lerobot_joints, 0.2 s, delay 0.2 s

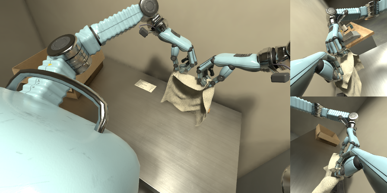R joints 97 57 -47 60 119 -85 -41, 610 -104 1177, -1 1 -100, 27 96 1, 0, tips 17 82 125, 24 98 126, 7 100 127, -11 97 123, -27 100 106. L joints 108 48 -65 53 125 -75 -38, 640 19 1176, -1 0 -100, -32 95 1, 0, tips 17 -82 124, 25 -97 126, 7 -100 126, -11 -96 123, -27 -98 106. Torso joints 330. Camera 135 -91 1462, 66 33 -68, 51 -85 9
{"right_j1.pos": 97.5, "right_j2.pos": 56.8, "right_j3.pos": -47.3, "right_j4.pos": 60.3, "right_j5.pos": 119.4, "right_j6.pos": -85.0, "right_j7.pos": -40.6, "right_grip.pos": 0, "right_thumb_x.pos": 16.6, "right_thumb_y.pos": 82.5, "right_thumb_z.pos": 124.5, "right_index_x.pos": 24.4, "right_index_y.pos": 98.2, "right_index_z.pos": 126.1, "right_middle_x.pos": 6.6, "right_middle_y.pos": 100.4, "right_middle_z.pos": 126.7, "right_ring_x.pos": -10.9, "right_ring_y.pos": 97.2, "right_ring_z.pos": 122.6, "right_little_x.pos": -27.3, "right_little_y.pos": 100.1, "right_little_z.pos": 105.9, "left_j1.pos": 108.1, "left_j2.pos": 48.0, "left_j3.pos": -64.6, "left_j4.pos": 53.1, "left_j5.pos": 125.2, "left_j6.pos": -74.8, "left_j7.pos": -38.4, "left_grip.pos": 0, "left_thumb_x.pos": 16.6, "left_thumb_y.pos": -81.7, "left_thumb_z.pos": 124.2, "left_index_x.pos": 24.6, "left_index_y.pos": -96.7, "left_index_z.pos": 126.4, "left_middle_x.pos": 6.6, "left_middle_y.pos": -99.7, "left_middle_z.pos": 126.4, "left_ring_x.pos": -11.0, "left_ring_y.pos": -95.7, "left_ring_z.pos": 122.7, "left_little_x.pos": -27.5, "left_little_y.pos": -98.5, "left_little_z.pos": 106.3, "t1.pos": 329.5}

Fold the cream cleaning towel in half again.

{"right_j1.pos": 104.8, "right_j2.pos": 50.3, "right_j3.pos": -48.6, "right_j4.pos": 40.9, "right_j5.pos": 117.4, "right_j6.pos": -92.3, "right_j7.pos": -49.3, "right_grip.pos": 0, "right_thumb_x.pos": 16.8, "right_thumb_y.pos": 84.0, "right_thumb_z.pos": 123.9, "right_index_x.pos": 24.3, "right_index_y.pos": 97.0, "right_index_z.pos": 125.8, "right_middle_x.pos": 6.6, "right_middle_y.pos": 100.0, "right_middle_z.pos": 126.6, "right_ring_x.pos": -10.9, "right_ring_y.pos": 97.8, "right_ring_z.pos": 122.7, "right_little_x.pos": -27.2, "right_little_y.pos": 100.6, "right_little_z.pos": 105.8, "left_j1.pos": 112.9, "left_j2.pos": 40.8, "left_j3.pos": -64.9, "left_j4.pos": 38.0, "left_j5.pos": 124.8, "left_j6.pos": -79.5, "left_j7.pos": -42.0, "left_grip.pos": 0, "left_thumb_x.pos": 16.9, "left_thumb_y.pos": -82.5, "left_thumb_z.pos": 124.0, "left_index_x.pos": 24.0, "left_index_y.pos": -95.7, "left_index_z.pos": 126.2, "left_middle_x.pos": 6.6, "left_middle_y.pos": -98.9, "left_middle_z.pos": 126.2, "left_ring_x.pos": -11.0, "left_ring_y.pos": -95.6, "left_ring_z.pos": 122.7, "left_little_x.pos": -27.1, "left_little_y.pos": -99.0, "left_little_z.pos": 106.2, "t1.pos": 328.9}
